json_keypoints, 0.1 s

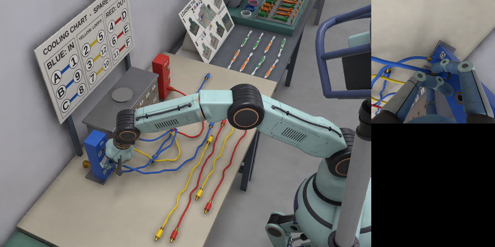R 670 258 955, 35 0 -94, 94 0 35, 17, tips 0 28 101, 10 -1 130, -11 -2 130. Base. Camera 89 896 2014, 30 -63 -72, -91 -42 -1
{"arm": {"points": [627.4, 258.2, 1067.4, 652.8, 257.9, 948.7, 687.0, 257.9, 961.7], "thumb": [0.0, 28.5, 101.1], "index": [9.6, -1.5, 129.7], "middle": [-10.6, -1.8, 129.9]}, "base": [0.0, 0.0, 0.000]}

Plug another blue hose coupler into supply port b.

{"arm": {"points": [635.0, 258.4, 1067.8, 667.7, 258.3, 951.8, 688.4, 258.3, 959.7], "thumb": [0.0, 28.4, 101.2], "index": [-3.7, -0.6, 122.9], "middle": [2.8, -0.6, 122.9]}, "base": [0.1, 0.1, 0.000]}
